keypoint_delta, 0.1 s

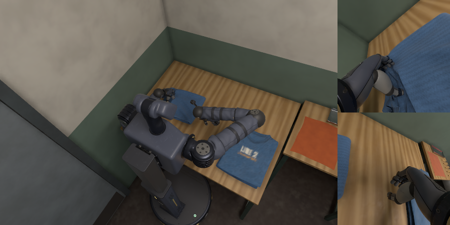R 56 1316 765, -13 99 -6, 88 14 44, 26, tips 15 26 124, 21 67 126, 5 68 125, -13 68 121, -28 70 109. L -214 1409 1059, 0 100 0, -41 0 -91, 80, tips 15 1 124, 21 -94 125, 4 -94 125, -12 -95 122, -27 -96 107. Base. Camera 2243, -14 83 55, 99 16 0

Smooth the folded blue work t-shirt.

R500500500504501502496499498t500499500i500501500m500501500l500500500 L488501507502500504499500496t500500500i500500500m500500500r500501500l500500500
